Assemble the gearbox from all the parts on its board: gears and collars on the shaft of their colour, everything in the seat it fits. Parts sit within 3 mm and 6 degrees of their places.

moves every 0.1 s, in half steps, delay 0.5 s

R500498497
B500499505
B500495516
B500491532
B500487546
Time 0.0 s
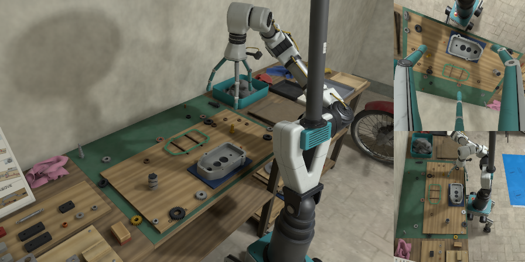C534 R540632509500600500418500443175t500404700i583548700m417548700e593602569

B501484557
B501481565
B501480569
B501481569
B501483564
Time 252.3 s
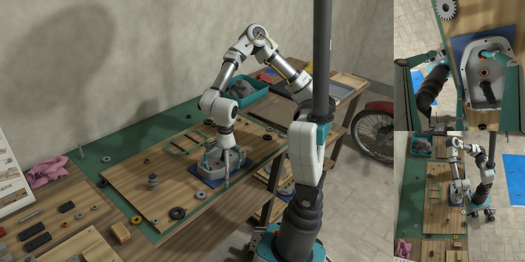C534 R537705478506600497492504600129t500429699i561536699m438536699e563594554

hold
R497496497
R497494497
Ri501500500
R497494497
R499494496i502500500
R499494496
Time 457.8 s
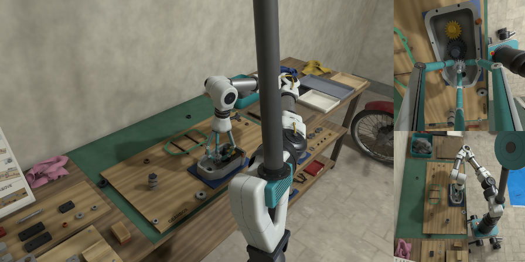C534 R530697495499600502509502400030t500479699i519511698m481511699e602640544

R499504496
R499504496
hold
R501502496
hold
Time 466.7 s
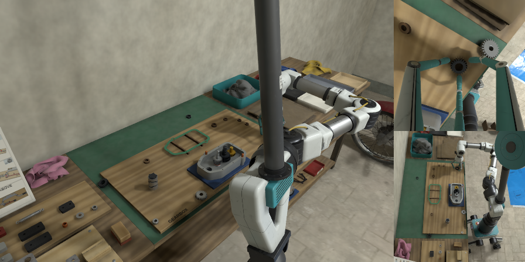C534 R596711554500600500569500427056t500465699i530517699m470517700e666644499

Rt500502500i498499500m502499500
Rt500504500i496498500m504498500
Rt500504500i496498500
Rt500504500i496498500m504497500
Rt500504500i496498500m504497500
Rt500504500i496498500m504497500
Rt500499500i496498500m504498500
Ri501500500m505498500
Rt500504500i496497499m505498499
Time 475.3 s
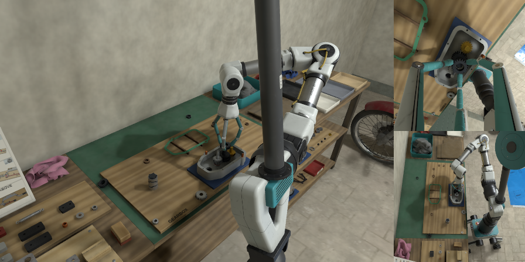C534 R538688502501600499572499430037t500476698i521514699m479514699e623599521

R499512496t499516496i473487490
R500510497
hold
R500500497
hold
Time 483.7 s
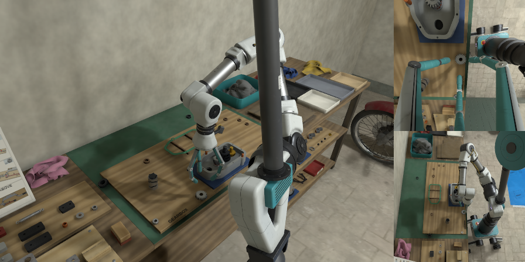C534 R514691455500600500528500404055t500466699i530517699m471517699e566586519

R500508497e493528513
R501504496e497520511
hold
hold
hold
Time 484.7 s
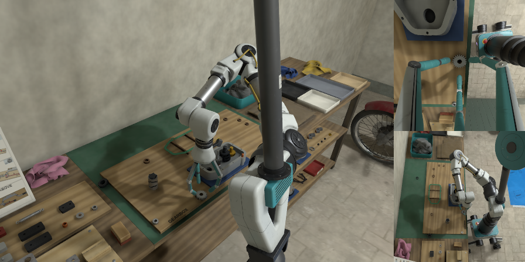C534 R514702454500600500528500404055t500466699i530517699m471517699e552606529

R500516497e486544517
R500516497e489546517
R501516496e489544514
R501516496e492542514
R500518497e492544514
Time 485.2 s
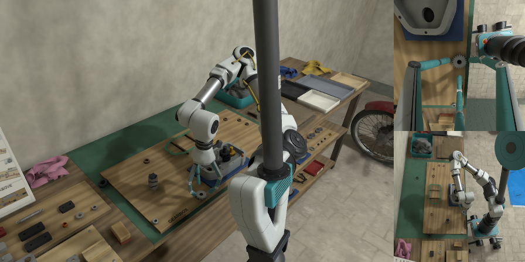C534 R514704453500600500528500404055t500466699i530517699m471517699e550609530

R503518497e496538513
R501518499e497532511
R501512499e503520508
R501508499e504514507
Re507506504
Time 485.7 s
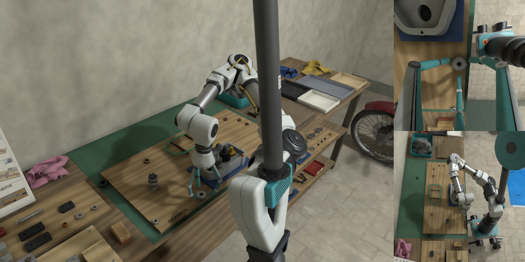C534 R514707453500600500528500404055t500466699i530517699m471517699e547617533

hold
Rm499500500
hold
hold
Rt500503500i498499500m502499500
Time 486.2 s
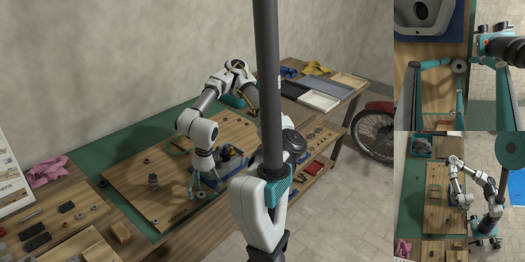C534 R514711454500600500528500404055t500466699i530517699m471517699e545622534

Rt500505500i496498500m504498500
Rt500505500i496498500
Rt500505500i496498500m504498500
Rt500505500i496498500m504498500
Rt500501500i496498500m504498500
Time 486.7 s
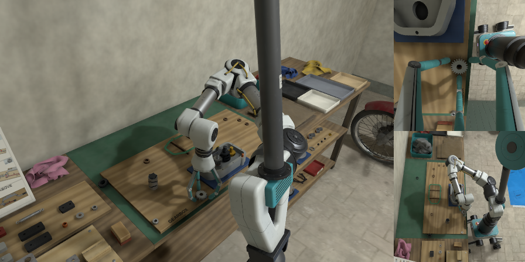C534 R514711454500600500528500404055t500466699i530517699m471517699e545623534

Rt500499500i500499500m504498500
Rt500502500i498499500m501499500
Rt500511498i489493497m511494497
Rt500518495i479488493m520488493
Rt500522493i473484490m527484490
hold
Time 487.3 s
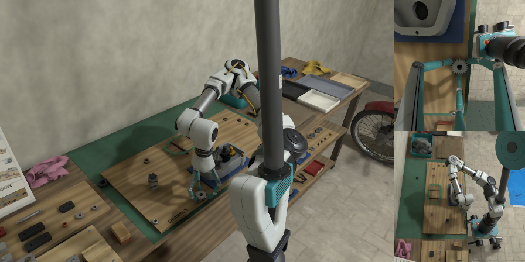C534 R514711454500600500528500404042t500473700i524514700m476514699e545623534

Rm525484491
Rt500519494i475484490m524485491
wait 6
R500496497
R500494494
R500492494
R501492496
R500490497
hold
hold
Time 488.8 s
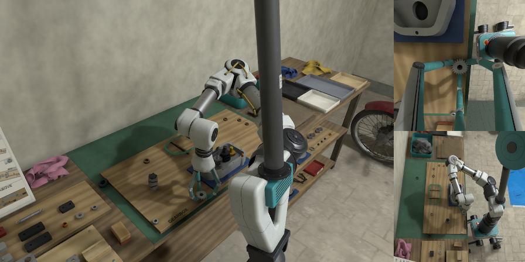C534 R514711454500600500528500404037t500476699i522514699m478514699e545623534

R500496497
hold
R500496497
hold
hold
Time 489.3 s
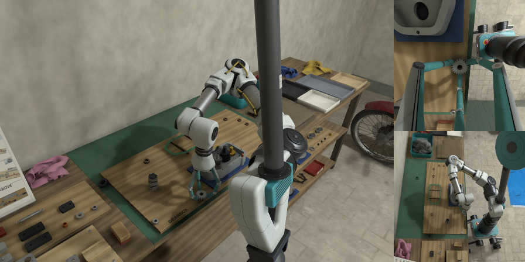C534 R514710453500600500528500404037t500476699i522514699m478514699e545622534

R500492500e513490501
R500484500e520476500
R500472500e527462499
R504458499
R503448500
R503436503
R503432506e540480506
R504432510e544488510
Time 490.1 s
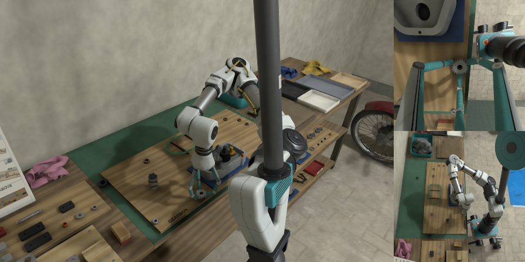C534 R514709454500600500528500404037t500476699i522514699m478514699e546620533

R507440521499500499500
R513448533499498499500
R518454544499496499500
R526460551500494500500
R526464554500494500500e583528530
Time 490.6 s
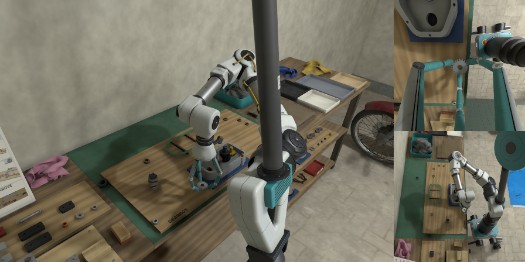C534 R514698455500600500528500404037t500476699i522514699m478514699e552612532

R526466557500494500500e583530527
R526470557e579532523
R524474558500498500500e579534520
R524484558500498500500e576540517
R524490561
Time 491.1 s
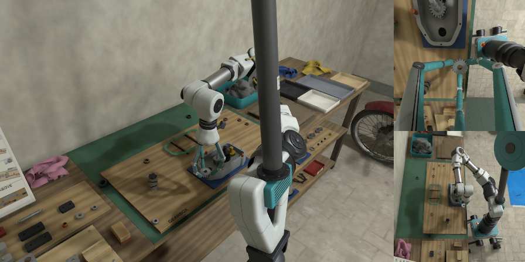C534 R517687462500600499530499405037t500476699i522514699m478514699e566612536

R526496562
R526496562
R527498561
R526498559
R521502549
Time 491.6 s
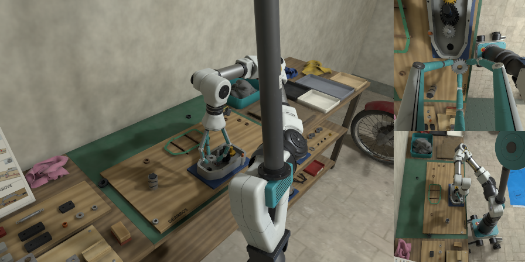C534 R522682475500600498532498405037t500476699i522514699m478514699e582618541

R517506537
R510512524
R506514514
R504512507
R504510501
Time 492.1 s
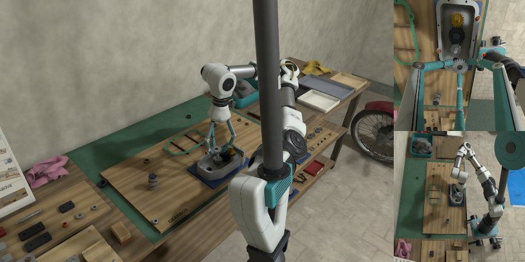C534 R528682489500600498533498406037t500476699i522514699m478514699e598625542

R501506499e511502497
hold
R500500497
hold
hold
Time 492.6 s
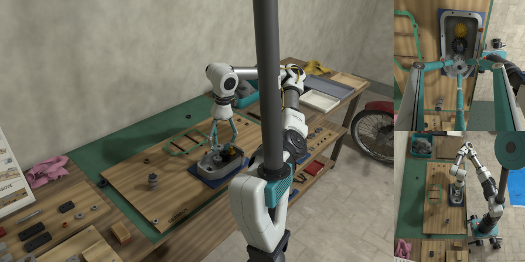C534 R530684495500600498533498406037t500476699i522514699m478514699e604629542

hold
hold
hold
R497498497
hold
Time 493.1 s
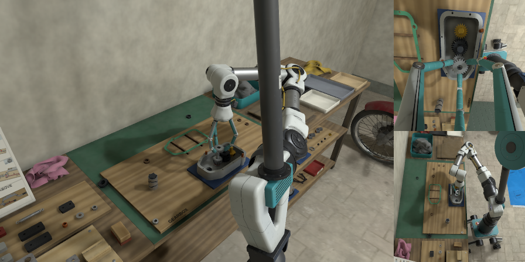C534 R531686495500600499533499406037t500476699i522514699m478514699e605629541

R497500497
R500502497
R500502497
hold
R500500497
R500502497
R500506497
R500510497
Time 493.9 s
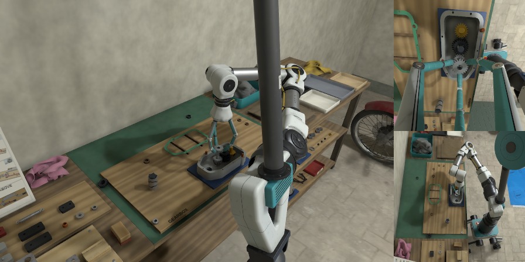C534 R530686495500600499533499406037t500476699i522514699m478514699e605629542

R500512497
R501512499
R501510499
hold
R501502496
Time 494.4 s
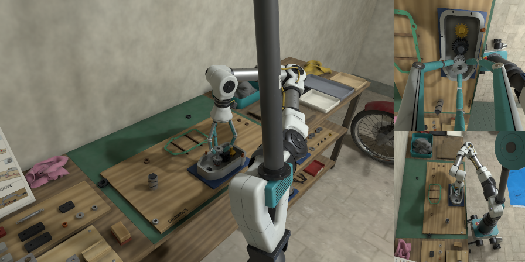C534 R530687495500600498533499406037t500476699i522514699m478514699e605629542

hold
hold
R500498497
hold
hold
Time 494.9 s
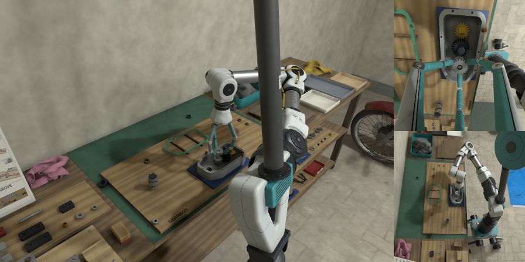C534 R530690495500600499533499406037t500476699i522514699m478514699e605630542

R500498497
R500500497
hold
R500502497
R500504497
R500506497
R500506497
R500506497
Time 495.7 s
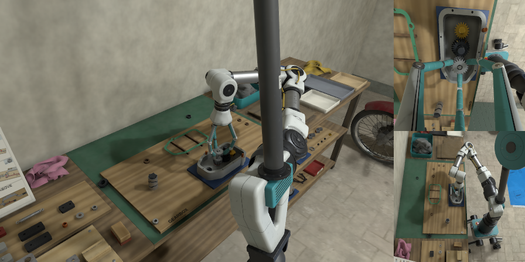C534 R530691495500600499533499406037t500476699i522514699m478514699e605630542

R499506499
R499506499
R499504499
R500502497
hold
